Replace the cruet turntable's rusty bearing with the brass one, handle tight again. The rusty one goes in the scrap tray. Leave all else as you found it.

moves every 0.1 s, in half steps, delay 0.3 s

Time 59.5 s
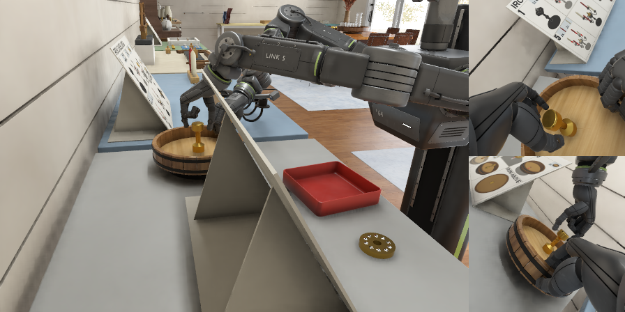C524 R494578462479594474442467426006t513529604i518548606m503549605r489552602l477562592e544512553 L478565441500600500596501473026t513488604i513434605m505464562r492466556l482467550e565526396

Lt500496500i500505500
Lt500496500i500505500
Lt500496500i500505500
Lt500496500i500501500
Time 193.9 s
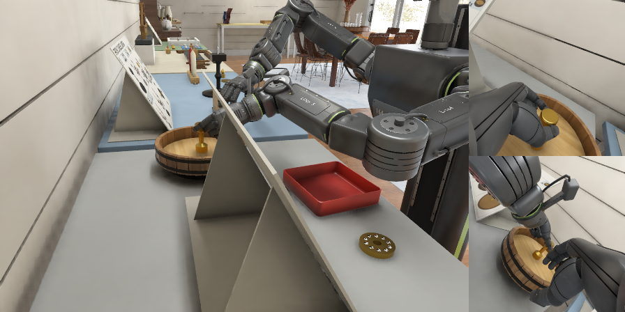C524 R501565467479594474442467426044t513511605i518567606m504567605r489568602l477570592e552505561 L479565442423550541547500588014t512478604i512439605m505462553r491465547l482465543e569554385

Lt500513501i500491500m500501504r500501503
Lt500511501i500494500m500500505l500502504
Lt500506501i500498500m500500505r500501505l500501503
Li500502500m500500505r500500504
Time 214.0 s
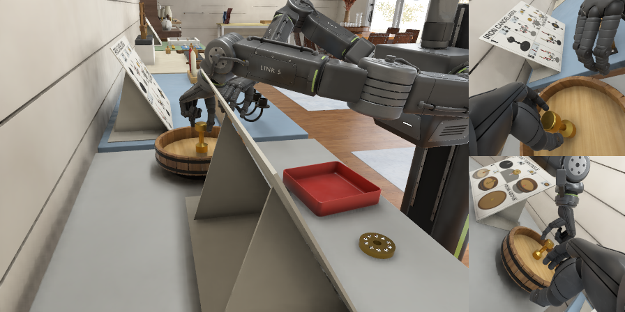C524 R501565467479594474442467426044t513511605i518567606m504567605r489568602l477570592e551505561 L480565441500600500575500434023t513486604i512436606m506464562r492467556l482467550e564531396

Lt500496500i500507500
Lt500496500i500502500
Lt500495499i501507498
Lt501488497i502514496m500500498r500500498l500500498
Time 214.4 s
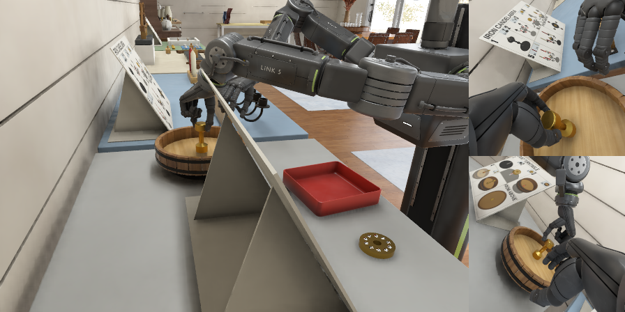C524 R501565467479594474442467426044t513511605i518567606m504567605r489568602l477570592e551505561 L480565441500600500575500434016t513481605i512442606m506464562r492467556l482467550e564531396

L502500500500498500500t501482495i503520493m500500497l501500498
L504498500500488500500i503519494r500500497
L504496500500474500500t501482495i503520494m500500497l501500498
L504496498500456500500t502482495i503519494r500500498e510476488
L504496498500440502500m500500497r500500498l500500498
L504496498500426502500
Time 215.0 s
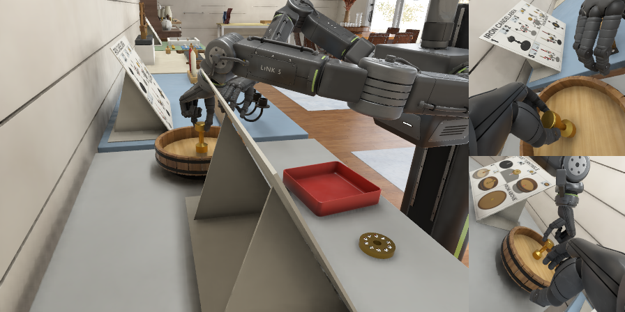C524 R500565467479594474442467426044t513511605i518567606m504567605r489568602l477570592e551505561 L480565441500600500577500437014t512480604i512444605m506464559r492467553l483467548e564530395

L504496500500418502500m500500497r500500498l500500498
L504496500502412500500e500456530
L504496500500410500500r500500498l500500498
L504496498500412500500t503482495m500499499r500499498l500499498
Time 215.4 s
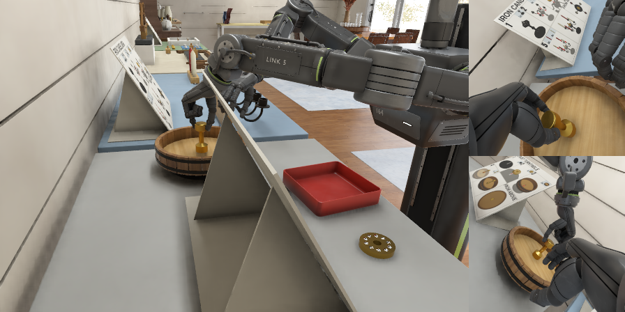C524 R500565468479594474442467426044t513511605i518567606m504567605r489568602l477570592e551505561 L480565441500600500594500466014t512480604i512443606m506464556r492467551l482467546e566525394

L504498500500418502500
L504498498500428502500
L504498498498440502500
L504496500498460500500m500499499r499499499l500499500
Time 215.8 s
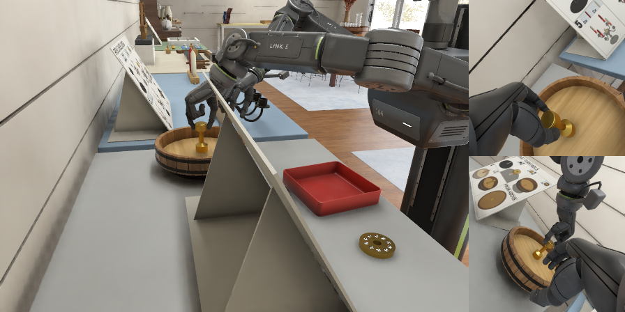C524 R500565468479594474442467426044t513511605i518567606m504567605r489568602l477570592e552505561 L479565441500600501599500515014t512480604i512443606m506463554r492466548l482466543e565519401

L504494500
hold
L504494500500496500500
hold
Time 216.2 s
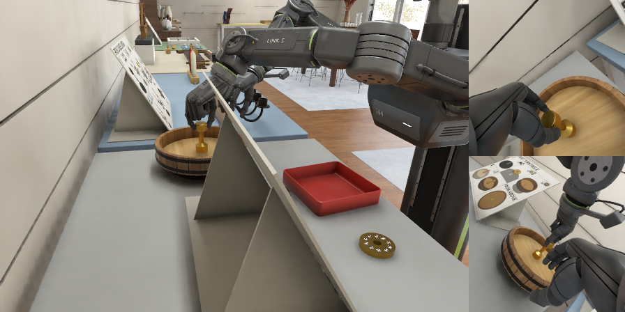C524 R500565468479594474442467426044t513511605i518567606m504567605r489568602l477570592e552505561 L479565441499600500589501546014t512480604i512443606m506462553r491465547l482465543e564518407

Lr500499499
hold
hold
L504498500
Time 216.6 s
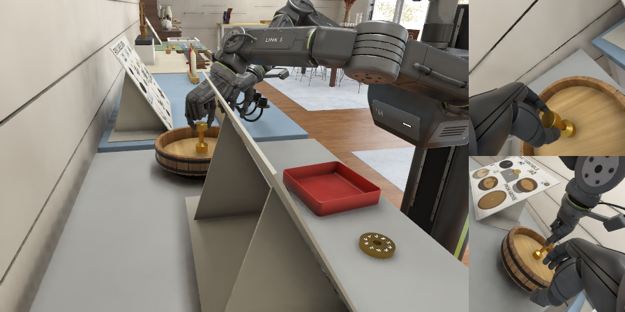C524 R500565467479594474442467426044t513511605i518567606m504567605r489568602l477570592e552505561 L479565441499600500588501547014t512480604i512443606m506462552r491465547l482465543e563518408

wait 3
Lt502487497i502514496
Lt501496499i501504499
Lt500501500i500499500
Lt500502500i500499500
Lt500502500i500499500
Lt500503500i500499500
Lt500506500i500494500m500501502r500500501l500500501
Lt500507500i500491499m500501505r500501503l500502502
Lt501505500i501493499m500502506r500502506l500501502
Lm500501506r500501505l501501504
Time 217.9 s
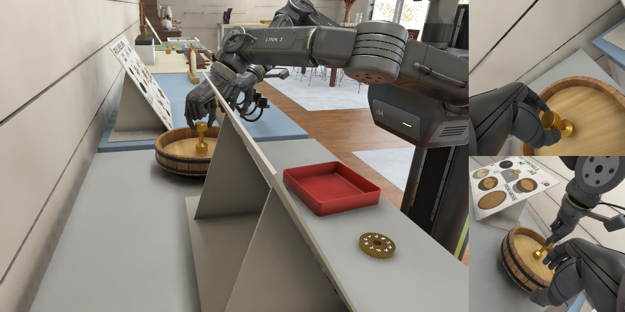C524 R500565468479594474442467426044t513511605i518567606m504567605r489568602l477570592e552505561 L479565441499600500588501547020t512483604i512440606m506462552r491464547l482465543e563518408

Li501500500m499500505l501501504
Li500501500r500500503l500500503
Lr500500502l500500501
Lm500500501r500500502l500500502
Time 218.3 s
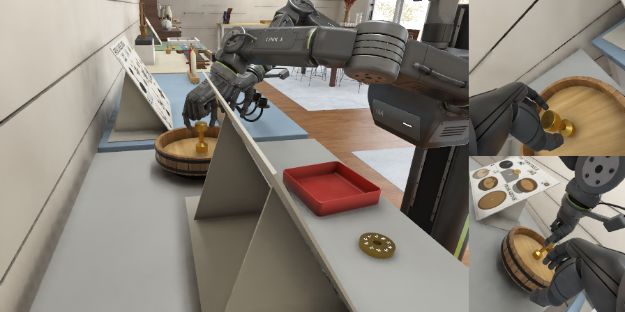C524 R500565468479594474442467426044t513511605i518567606m504567605r489568602l477570592e552505561 L479565441499600500588501547028t513489604i513432605m506464560r491466553l482466547e563518408

L506500498500504500500l500500501
L506500498500516500500
L504498498500532500500
L502498498500550500500
L502498498500564500500
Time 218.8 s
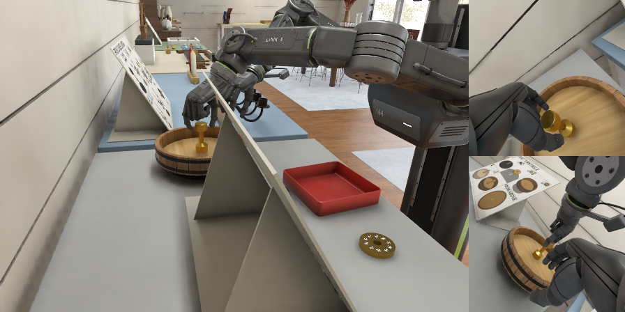C524 R500565468479594474442467426044t513511605i518567606m504567605r489568602l477570592e552505561 L480565441499600500589501546028t513489604i513433605m505464562r491466555l482467550e564518407

L502500498502576500500
L502500498502584500500e510528452
L502500500502588502500
L502500500502590502500
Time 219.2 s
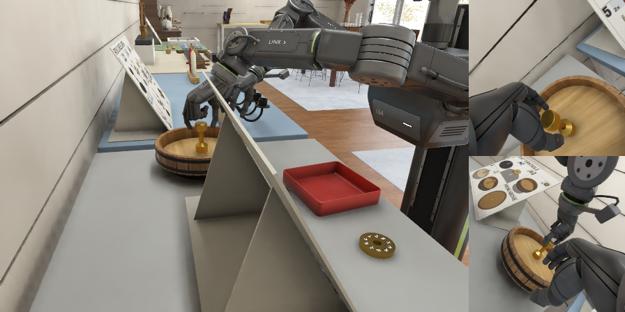C524 R501565468479594474442467426044t513511605i518567606m504567605r489568602l477570592e552505561 L480565441500600500598500519028t513489604i513433605m505464562r491466555l482467550e565520400

L502500498502586502500
L502500496500578502500
L502500498500566502500
L504500500500554500500
